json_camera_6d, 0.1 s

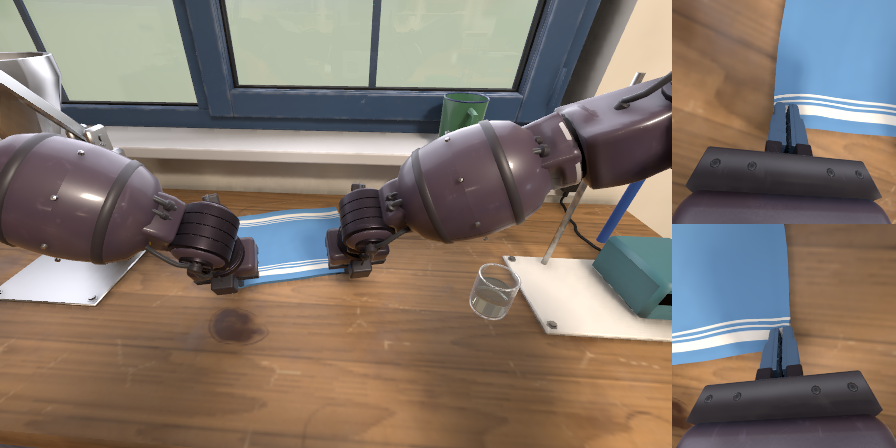R 27 71 569, -8 44 89, 99 -9 14, 3. L -177 90 538, -8 44 90, 99 -9 13, 3. Head 4 34. Camera 1282, 0 -83 -56
{"right": {"position": [0.027, 0.071, 0.569], "rotation": [-0.141, -0.891, 0.431, 0.986, -0.090, 0.138], "gripper": 0.003}, "left": {"position": [-0.177, 0.090, 0.538], "rotation": [-0.143, -0.895, 0.423, 0.987, -0.095, 0.133], "gripper": 0.003}, "head": [0.074, 0.600]}

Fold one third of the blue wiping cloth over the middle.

{"right": {"position": [0.031, 0.076, 0.546], "rotation": [-0.141, -0.891, 0.431, 0.986, -0.090, 0.138], "gripper": 0.001}, "left": {"position": [-0.174, 0.095, 0.515], "rotation": [-0.146, -0.893, 0.425, 0.986, -0.096, 0.137], "gripper": 0.002}, "head": [0.074, 0.600]}
